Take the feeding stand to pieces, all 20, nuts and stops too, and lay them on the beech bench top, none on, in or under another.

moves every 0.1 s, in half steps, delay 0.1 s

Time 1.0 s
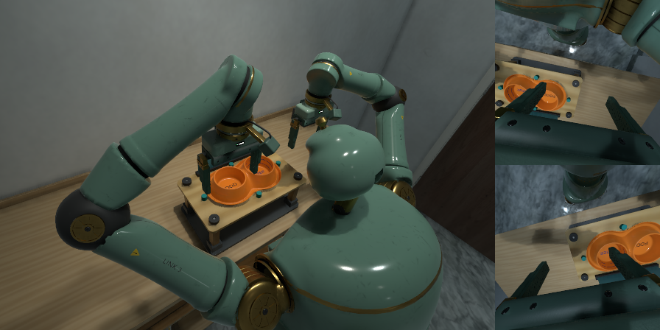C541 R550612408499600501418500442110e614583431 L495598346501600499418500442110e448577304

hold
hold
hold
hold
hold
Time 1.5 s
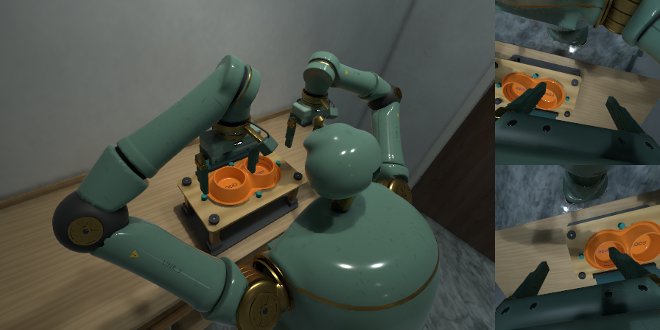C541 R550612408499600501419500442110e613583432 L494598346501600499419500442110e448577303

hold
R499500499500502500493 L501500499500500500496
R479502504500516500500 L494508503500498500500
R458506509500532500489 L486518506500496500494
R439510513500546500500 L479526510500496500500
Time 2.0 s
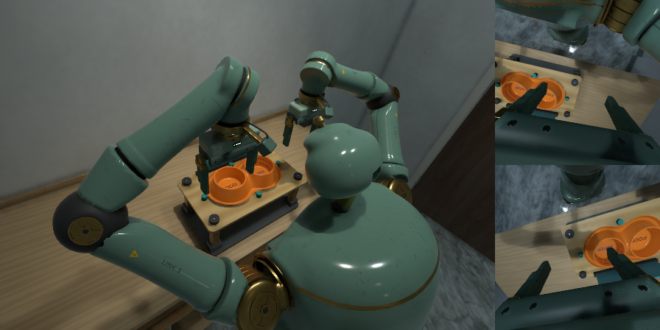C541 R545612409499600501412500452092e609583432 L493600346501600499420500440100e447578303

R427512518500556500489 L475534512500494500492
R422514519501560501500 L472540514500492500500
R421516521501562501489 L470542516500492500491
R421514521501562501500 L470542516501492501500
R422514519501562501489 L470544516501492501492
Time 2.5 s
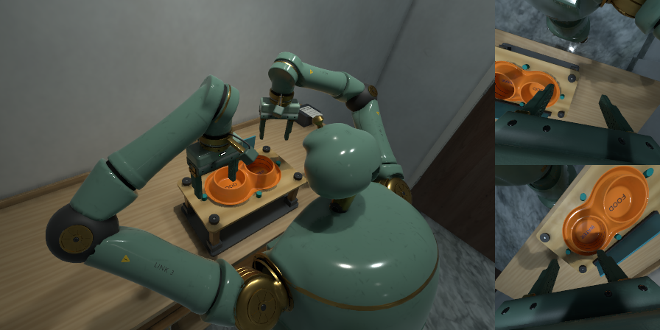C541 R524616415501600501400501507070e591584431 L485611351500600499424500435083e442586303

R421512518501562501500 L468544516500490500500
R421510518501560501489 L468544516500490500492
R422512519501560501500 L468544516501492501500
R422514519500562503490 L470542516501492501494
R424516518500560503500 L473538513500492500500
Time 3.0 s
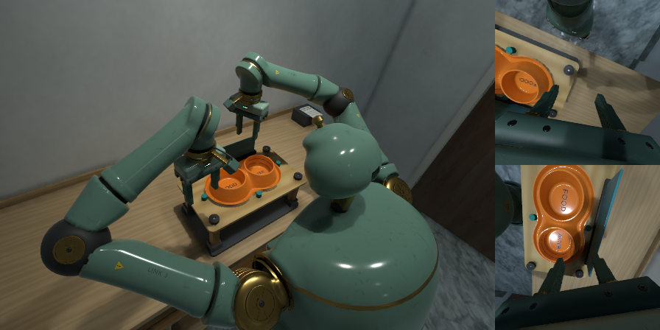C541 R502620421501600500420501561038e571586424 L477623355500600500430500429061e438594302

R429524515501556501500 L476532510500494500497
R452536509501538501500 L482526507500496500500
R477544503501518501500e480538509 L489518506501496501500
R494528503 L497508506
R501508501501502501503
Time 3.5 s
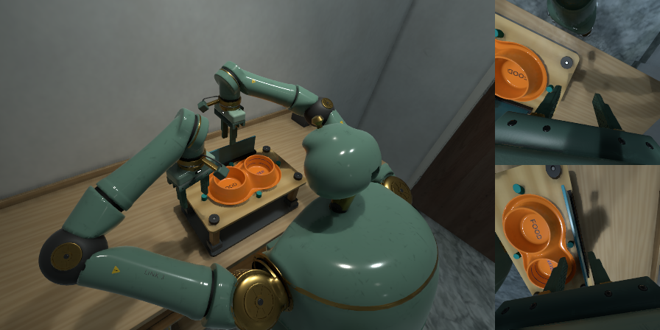C541 R491629423501600500442501581038e561594421 L472630358500600500433500426058e436598301

R501498499
R500498497500500500495
hold
hold
hold
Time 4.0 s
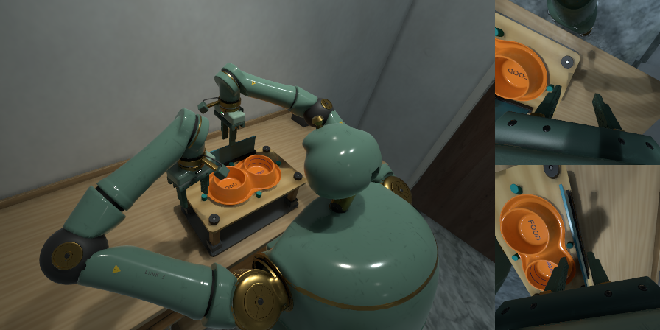C541 R491628423501600501442500581036e561594421 L472629358500600500433500426058e436598301

hold
hold
hold
R503498500
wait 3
R500518500
R500536500
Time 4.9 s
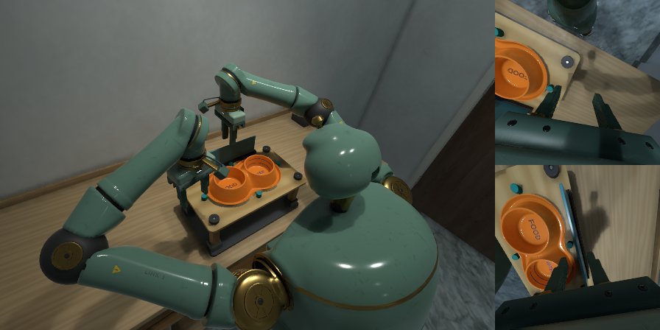C541 R491630423501600501442500581036e562594422 L472629358500600500433500426058e436598301

R500540500
R500534500
R501520499
hold
hold
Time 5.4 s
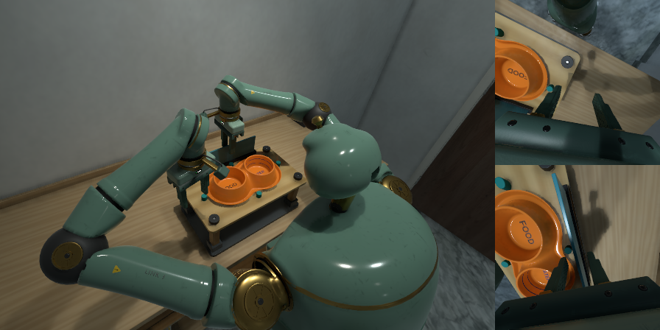C541 R491637423501600501442500581036e562599425 L472629358500600500433500426058e436598301

R501498499501500501464
hold
hold
hold
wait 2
R501478499 L501498501
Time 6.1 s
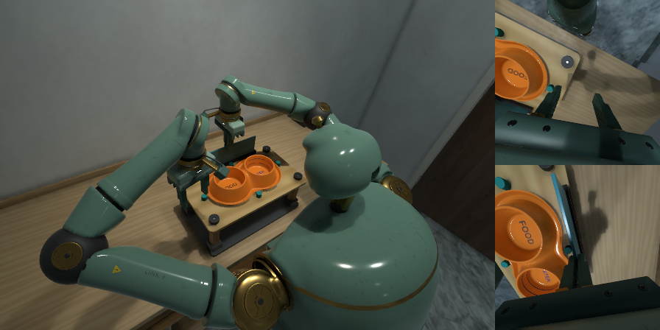C541 R491637423501600501442499581004e562599425 L472629358500600500433500426058e436598301

R503456503 L504498504
R517452528503500503500 L507500504
R533462558509500506500 L507502504
R547480580511500508500 L507500507
R553494591513500510500 L507500507
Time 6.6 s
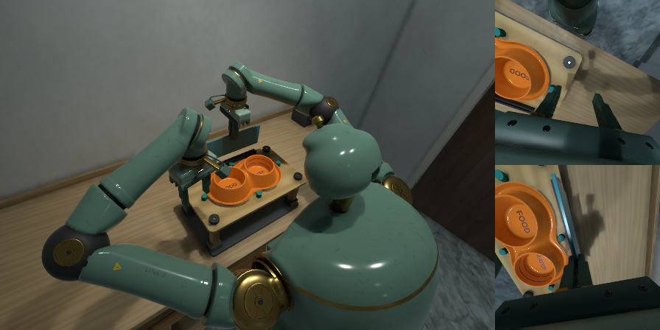C541 R498628435497600506442493581004e570593427 L473630359500600500433500426058e436598303

R555502596514500511500 L506500506
R556502594516500510500 L504500504
R557502596514500508500e567516532 L506500506
R556502597513500510500e564522529 L507500504
R556504597514500511500e560522528 L507500504
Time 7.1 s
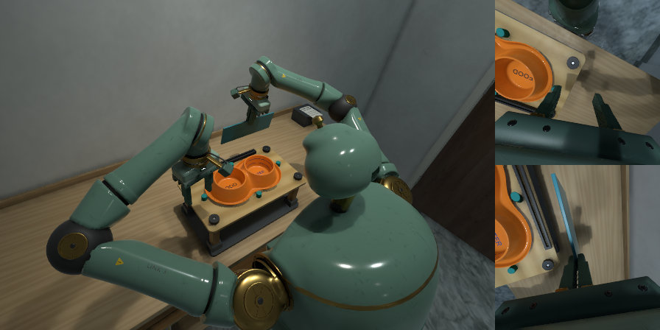C541 R513629461487597519443477579004e588597437 L475630361500600500433500426058e436598305

R555502596516500510500 L506500506
R553502594516502510500 L507500507
R553510594517502511500 L511500511500502500500
R553522594520500514500 L520502522500504500500
R550534589521500515500 L530502535500506500500
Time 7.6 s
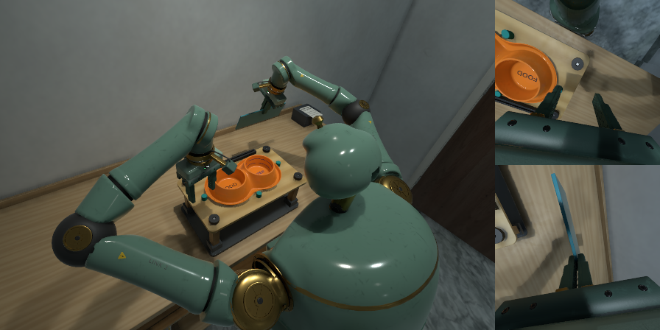C541 R527632487477591534447459574004e604604442 L478630364500600500432500427058e437597310

R543552582524500518500 L540504548500508500500
R537566573527500521500 L546506556500508500500
R533576566530500521500 L549506559501508499500
R529578559530500521500 L550506560501510499500
R527580555530500524500 L550506560500510500500
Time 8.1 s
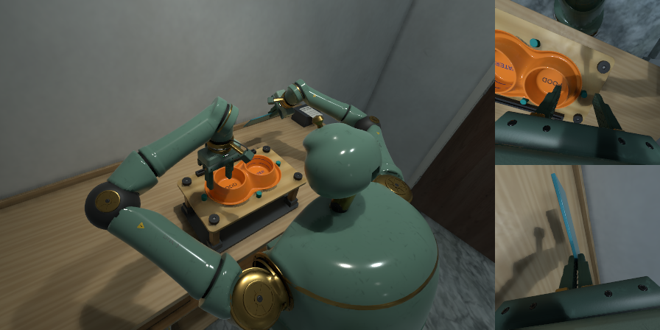C541 R538650508462574555456433560004e622622443 L490632380500600499426500433058e444595328

R527582552528500522500 L549506562500510500500e537502568
R523588539523500517500 L549504562501510499500
R516592524516500513500 L547504560503510500500
R509580511 L544506558503508500500
R504560501503500503500 L540508551501508499500
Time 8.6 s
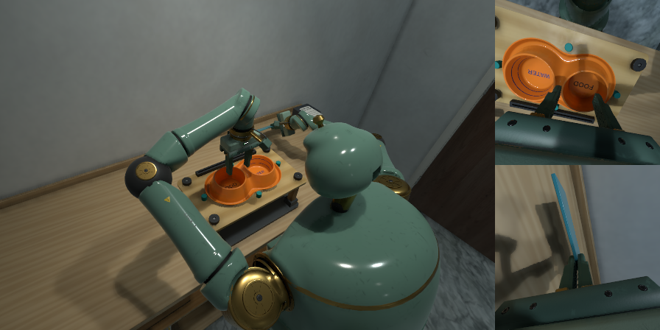C541 R543674517453558567467418547004e629638440 L503634397500600499420499439058e456594345

R500544497 L527516532
R497530497 L514522517503502500500
R497514497 L506514506503502500500
hold
hold
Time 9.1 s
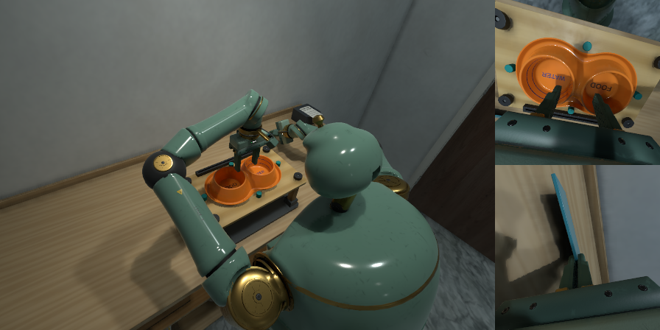C541 R543681517453557567467418546004e629641440 L507637402500600499419500442058e460596349

hold
hold
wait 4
R501500499500500500516 L499520499
L499540499
L499548499
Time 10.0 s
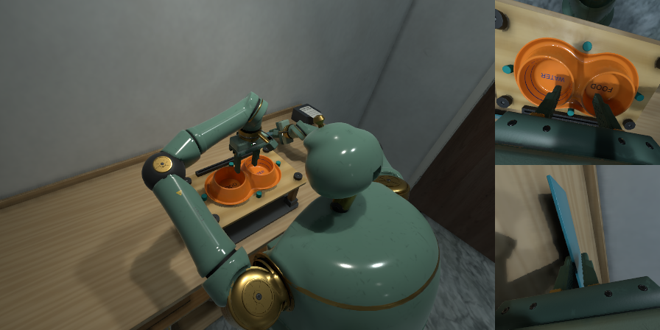C541 R543681517453557567467418547020e629641440 L507642402500600500419500442058e459599350

L500542497
L501524499e496524507
L501508499
hold
L501496499500500500460
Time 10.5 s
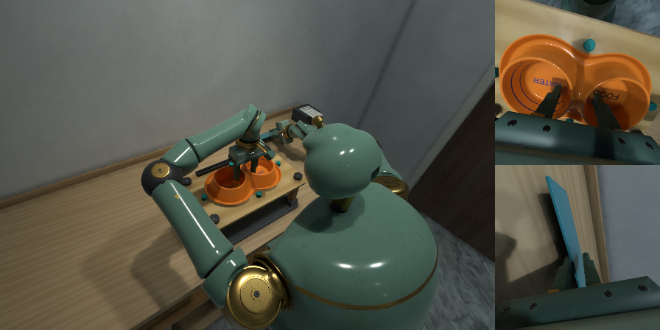C541 R543681517453557567467418547020e629641440 L507648402500600500419500442058e457604351

L501498499500500500460
L501500499500500500460
L500500497500500500490
L500500497500500500490
L500500500500500500490
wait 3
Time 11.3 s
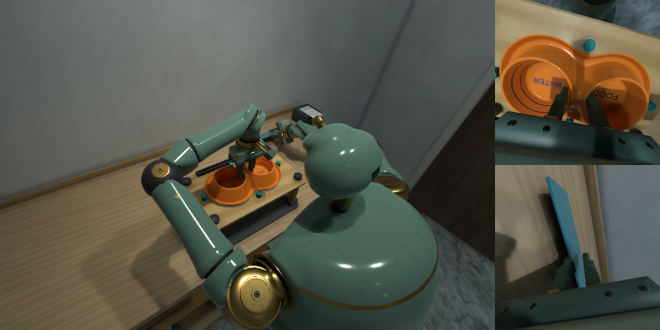C541 R543681517453557567467418547020e629641440 L507648402501600500419500442034e457604351

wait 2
R504508490 L500476497
R510518482 L496454496500498500500
R515520479 L476452482500490500500
R515520479 L450462465500480500500
R515512476 L426480453500472500500
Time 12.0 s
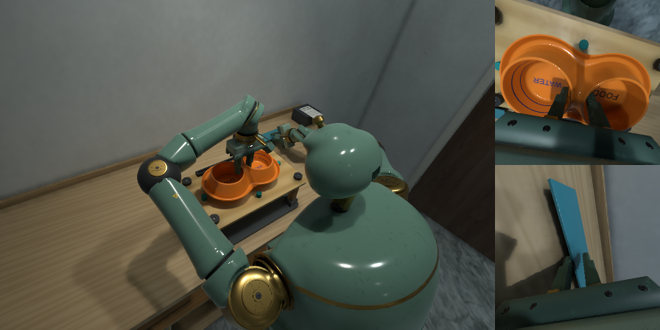C541 R546686513453557567467418547020e633643438 L501639398501600500423501436034e455598345

R517498472499500499500 L413494446499468501500
R511468472489500492500 L412498444499466501500
R504440473477500483500 L412498444499466501500
R495418470470500479500 L410498443500466500500e455514420
R491406466466500475500 L410500443500466500500e461516420
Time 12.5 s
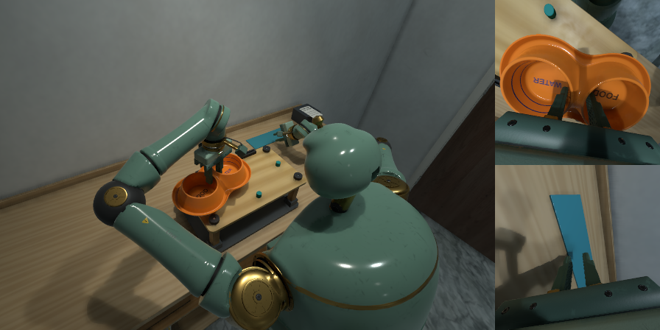C541 R548675506460570559460429557020e634635439 L477638383501600500447501415034e440601324

R490400465463498472500 L412500444499466501500e468512421
R490398465462498471500 L412500444499466501500
R485400461462496471500 L410500446499466501500
R477404452463492472500 L409500444499466501500
R467414434467486473500 L410500443499466501500
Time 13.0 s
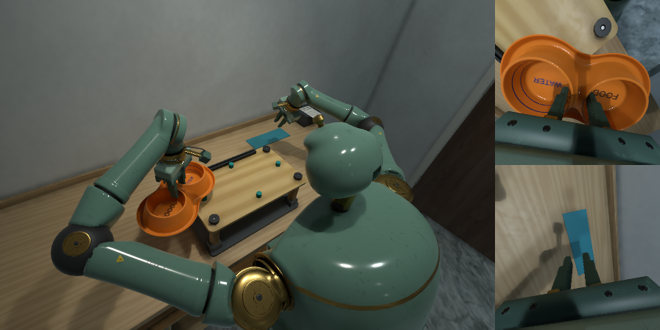C541 R544649496480593530443464574020e616614443 L453639368501600500477500403033e434604302

R457430418473478473500 L410502443500464500500
R448456410480470478500 L413510443500464500490
R443478404484464482500 L415522444499466501490
R442492404487462485500 L419534448499466501490
R441494403489460486505 L420544453499466501500
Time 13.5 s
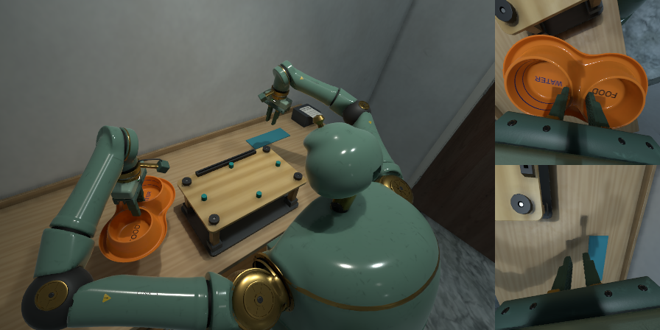C541 R530639472493599509420490559020e599602441 L430643354501600500509500400032e433609285

R441498403490458487500 L425554454500466503500
R442500404493452490500 L426558455500466503500
R444502409494446494500 L426560455500468500500
R445504416496444496504 L429560455500468500500
R450506423499444499500e455504486 L432560455499468501500
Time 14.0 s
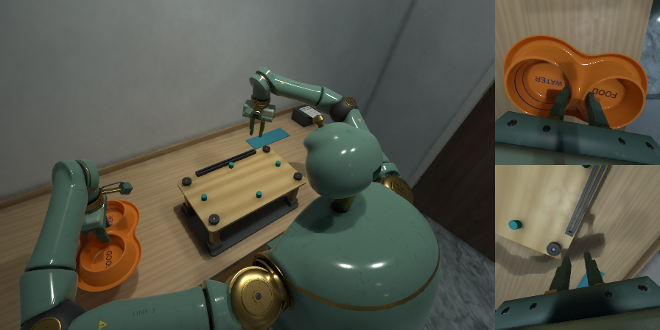C541 R514640447500600502401500516029e585598436 L410659342501600500540500408032e434617276

R453504426499444501503 L433562457500468503500
R454506427499444501500 L443570464501474501500
R453504426500444500504 L457574472501480501500
R454506427500444500500 L476566485
R455508431499446501500 L493552496
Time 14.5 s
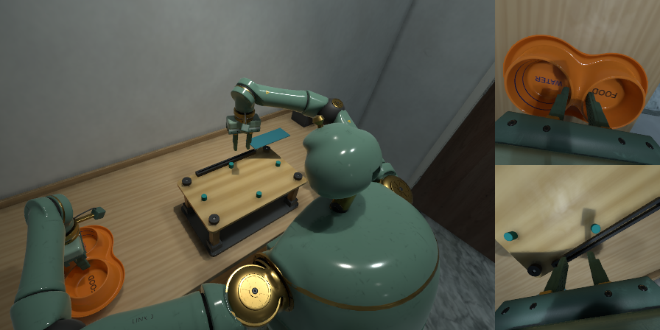C541 R501642427500600502407500463036e572598431 L396678333501600501558500419032e434623272

R466514444499456501500 L500538500500500500500
R476516462500470500500 L503528500
R488512480500486500500 L503514500
R497504494499496501505
hold
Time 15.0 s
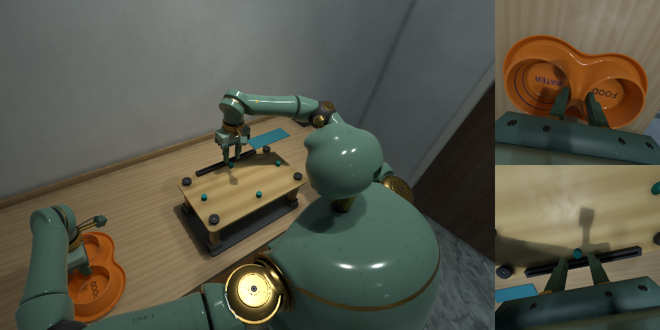C541 R495645418499600501419500442041e566599428 L396683333500600501558500419032e434625273

R500500500500500500497
R499500499 L501512499
hold
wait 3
R499500501
R496500501
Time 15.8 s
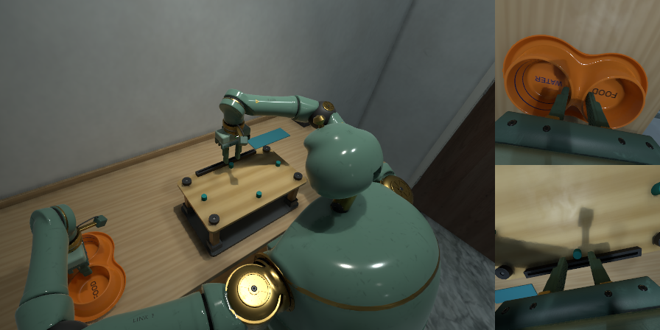C541 R495645418499600501419500442038e566599428 L396683333500600501558500419032e434625273

hold
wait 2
L500500500
hold
L500500500
hold
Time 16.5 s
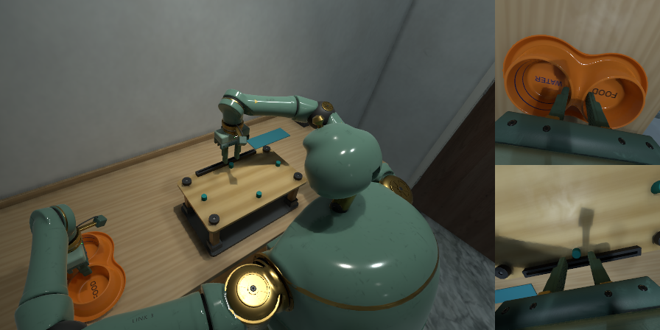C541 R495645418499600501419500442038e566599428 L396683333500600501558500419032e434625273

L501500499500500500522
R500512500
R501528501
R501536501
R500534500
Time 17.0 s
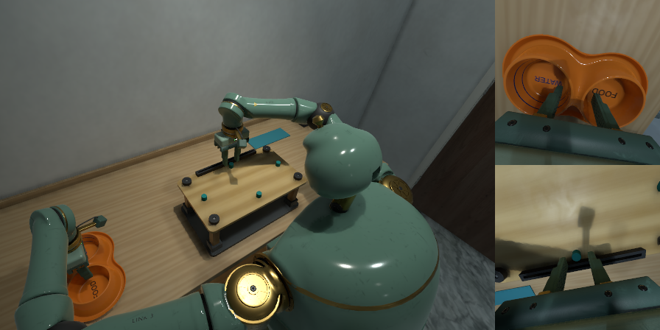C541 R495651418499600501419500442038e566602429 L396683333501600501558500419054e434625272

R501524499
hold
hold
R501498499500500500462
hold
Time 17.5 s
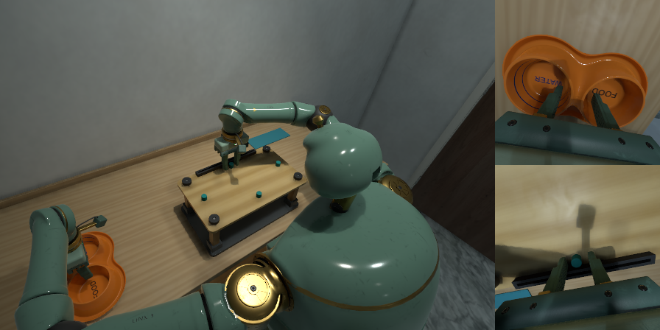C541 R495653418499600501419500442038e566604430 L396683333500600501558500419054e434625272

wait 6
R501500499
hold
hold
R501482499 L501480499
R504464501500502500500 L506458500
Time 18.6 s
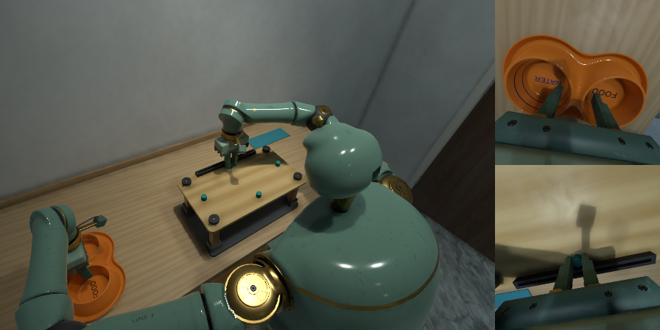C541 R495651418499600501419500442016e566603429 L396680333501600501558500419054e434624272

R516448513500508500500 L520436505
R529444531500518500500 L535424512
R547462555500532500500 L553422521
R561488572500542500500 L565426528
R569500579500546500500 L571430530
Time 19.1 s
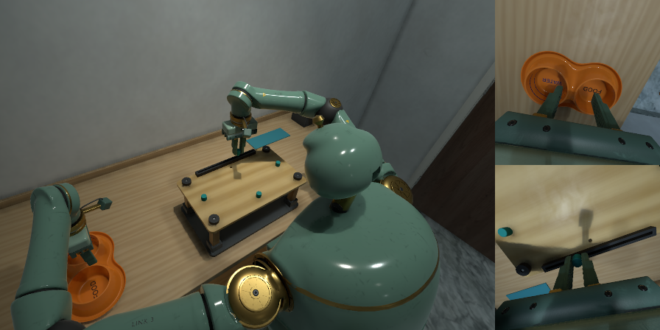C541 R504642429499600501408499461016e576597433 L407663337500600501558501419054e435620272

R570500580500546500500 L571432530
R570500577501546499500e561514526 L574434530
R569500579501546499500e557514522 L578440532499500499503
R569502579500546500500e554506516 L582450536
R570500580500546500500e552504512 L588462539499500499494
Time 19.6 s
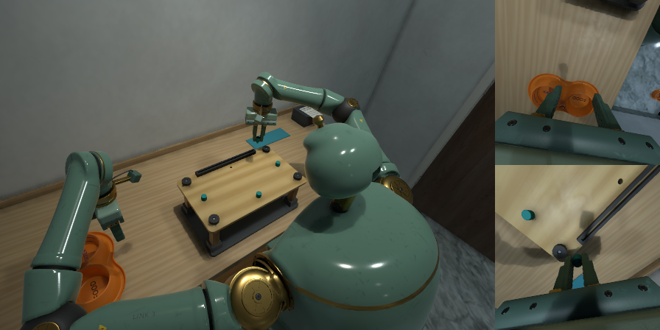C541 R523642451500600501400499504016e594600439 L427647346500600500558500419057e433614278

R569500579501548499500 L594474539
R567504577501548499500 L597484539
R567502580500546500500 L597494539
R569502579500546500500 L598500540501500499497
R569502576501546499500 L597502539501500499507
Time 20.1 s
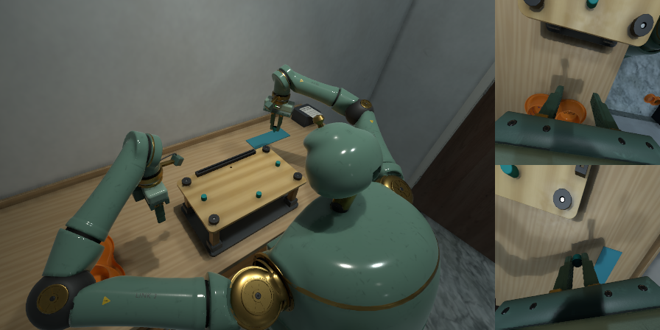C541 R541643473500600500412500547016e605602441 L453643357500600500558500419048e432611292

R567504577501546499500 L597502539
R564516574500544500500 L597502539
R560534570501542499500 L598500540501500499496
R549560556503534500500 L597500541
R536580541503524500500 L595500540500500497495
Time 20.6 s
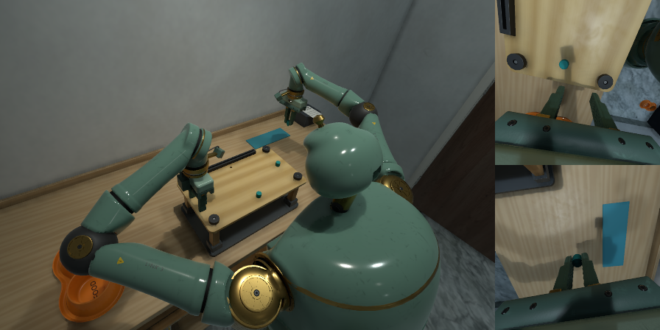C541 R558651492501600500437500578016e610607442 L478643367499600500559501419044e435610315

R520594522 L595502540
R509598508500504500500 L595502540
R503598500 L597502539
R501596499 L598502540501500499496
R501578499 L597502542
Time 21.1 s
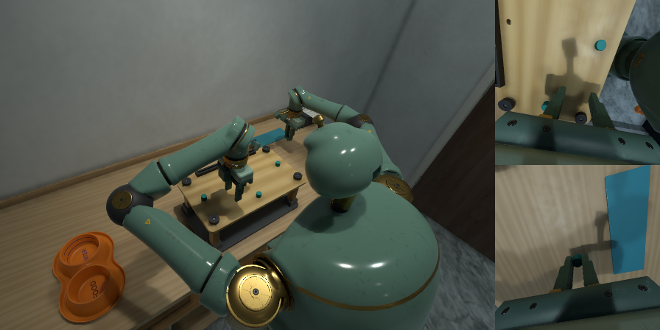C541 R561678495501600500442501581016e612621444 L504643378500600500559500419039e447609340

R499554499 L591502539e563508579
R499538499 L571510528e550512558
R500528497 L547518515e533512535
R500514497 L523514505e514512517
hold
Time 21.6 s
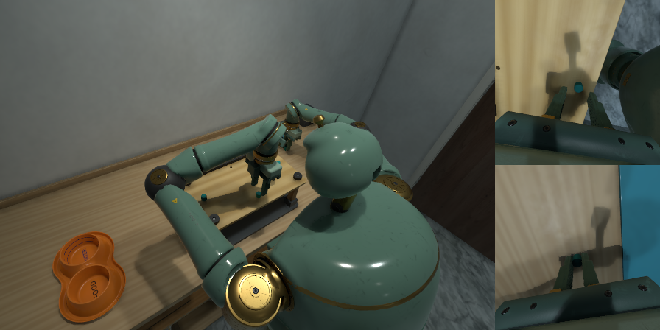C541 R561688495501600501442500581016e612626444 L520646384500600500559500419039e458611353

R500500500
hold
R500500500500500500518 L501502499
L500516500
L500530500
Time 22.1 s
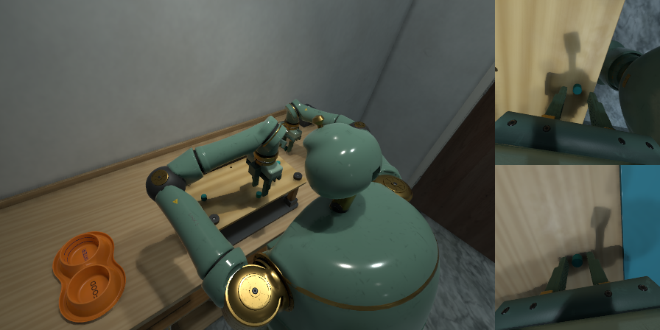C541 R561688495501600500442500581034e612626445 L520648384500600500559500419039e458612353

L500534500
L501530499
L501516499
hold
L500500497
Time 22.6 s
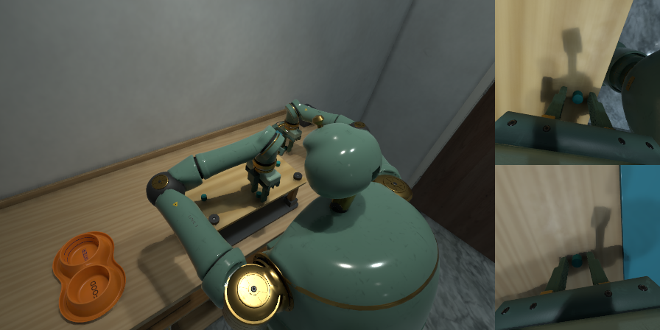C541 R561688495501600500442500581034e612626445 L520654385501600500559500419039e457616354

L500500497500500500461
hold
hold
hold
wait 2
R500484500 L500480500
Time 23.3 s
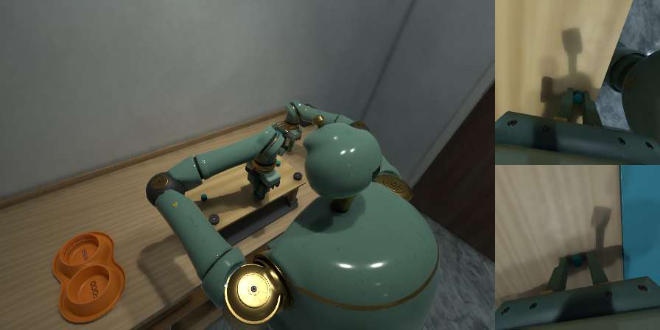C541 R561688495501600500442500581034e612626445 L520654384501600500559500419017e457617354

R499468499 L497462500
R500450497 L480446497
R501438499 L456444496
R501432499 L425462494
R500430500 L402488494e447496437
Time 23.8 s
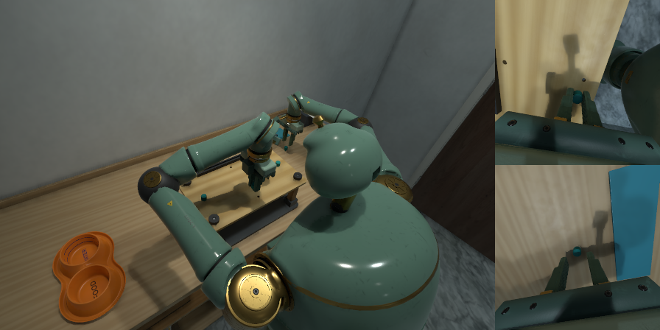C541 R561673495501600501442500581034e613619444 L507642384501600501559500419017e452608346

R499428499 L395500495
R499426496 L394502494
R500426494 L394500494
R498428490 L394500494
R496434482 L392502495
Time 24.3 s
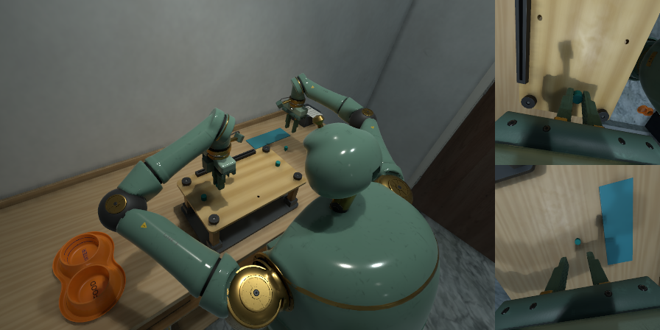C541 R560655494501600501442500581034e611609443 L481643383501600500559500419017e440608327

R493438470 L394502494
R488446458 L392502493
R485458446500500500500 L391502494
R481474437 L392502495
R480486432500500500504e520500500 L392500498
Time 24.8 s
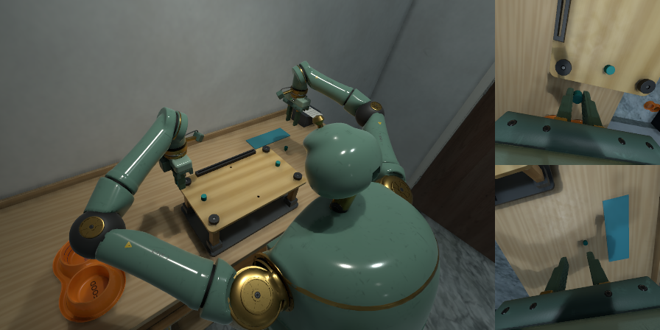C541 R557643482501600501442500581034e615602441 L452644382502600500559499419017e435607314

R478494431e516508501 L392500498
R480498429499500501497 L392500495
R481502431 L392500495
R480502429 L392502495
R480502429499500499500 L397514497
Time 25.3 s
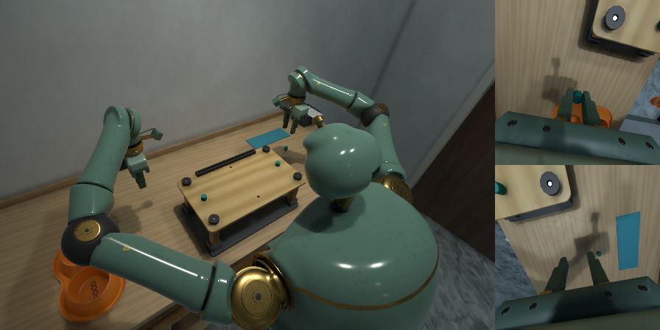C541 R551642463501600502442499581035e618604441 L422644381502600500559499419017e435605312

R480500429 L401530498
R480500429 L417556497
R478500431499500501505 L439580496
R478500431 L465596499500502503500
R480500429497500500497 L484604499
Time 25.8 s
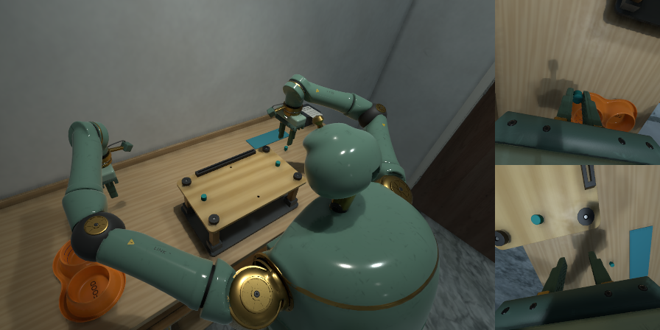C541 R545642445501600502442499581040e616604441 L403661380501600500558499419017e434613316

R480500429 L497606500e491564492
R481500431 L501602499
R481500437500500500500 L501582499
R484502442 L503560500
R490508459 L503542500
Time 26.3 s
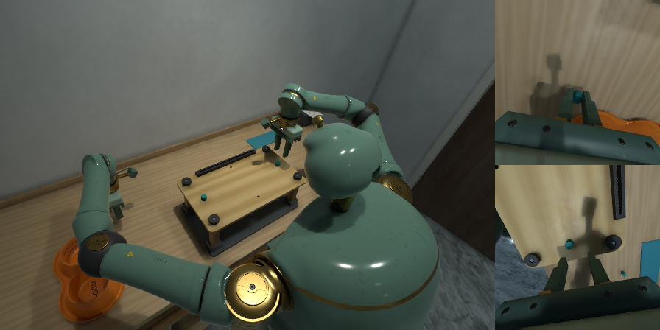C541 R539643427501600502442499581037e608605442 L402685380501600500558500419017e433627315

R496514479 L501528499
R499512493 L500514500
R500504497
hold
L501498499
hold
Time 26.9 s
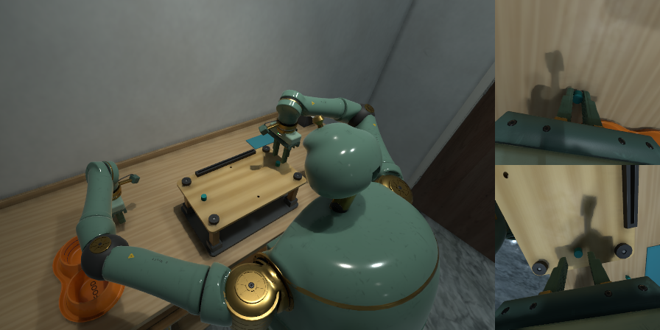C541 R538645424501600501442500581037e607606442 L402689380500600500558500419017e433629315

hold
R500516500 L501498499500500500518
R500532500
R501538501
R501534501
R501520499
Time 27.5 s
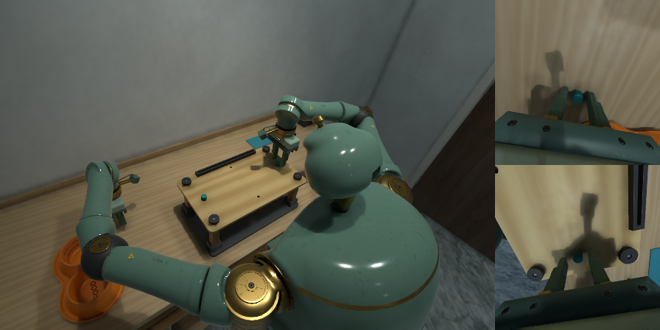C541 R538652425501600501442500581037e607611443 L402689380500600500558500419035e433629315

R501506499
hold
R500498500500500500463
L500500500
hold
